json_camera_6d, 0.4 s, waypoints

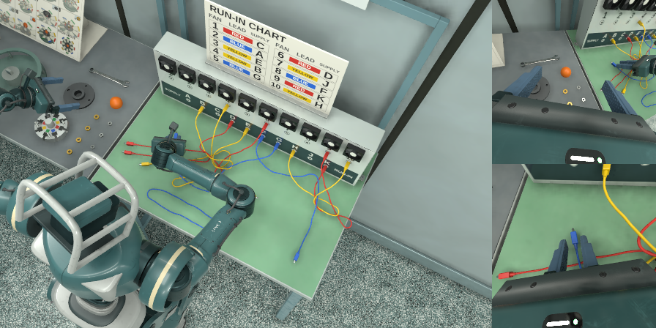R -258 -92 1754, 4 -33 94, 99 12 -1, 24. L -589 -234 1611, 67 -20 71, 57 75 -33, 110. Base. Camera 1593, 4 -43 -90
{"right": {"position": [-0.258, -0.092, 1.754], "rotation": [0.107, -0.938, -0.329, 0.993, 0.116, -0.007], "gripper": 0.024}, "left": {"position": [-0.589, -0.234, 1.611], "rotation": [0.472, -0.629, -0.618, 0.571, 0.752, -0.329], "gripper": 0.110}, "base": [0.000, 0.000, 0.000]}

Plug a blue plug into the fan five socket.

{"right": {"position": [-0.257, -0.096, 1.778], "rotation": [0.105, -0.935, -0.338, 0.994, 0.114, -0.006], "gripper": 0.024}, "left": {"position": [-0.589, -0.234, 1.612], "rotation": [0.472, -0.629, -0.618, 0.571, 0.752, -0.329], "gripper": 0.110}, "base": [0.000, 0.000, 0.000]}
